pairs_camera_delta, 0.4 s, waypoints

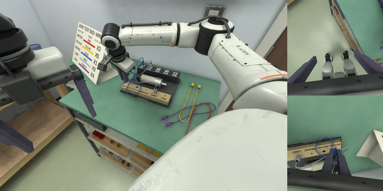R -97 -86 630, 2 40 92, -77 -59 27, 13. L -188 72 286, 0 72 69, 76 -45 46, 128. Base. Head -40 44. Camera 495, 0 -72 -69

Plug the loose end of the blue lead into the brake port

R: position x=+69 y=+22 z=+3 rotation rx=+13.7 ry=-2.9 rz=-26.2 grip=-13 | L: position x=+0 y=+0 z=+0 rotation rx=+0.0 ry=-0.1 rz=+0.1 | base forward=+0 left=+0 turn_left=+0.0
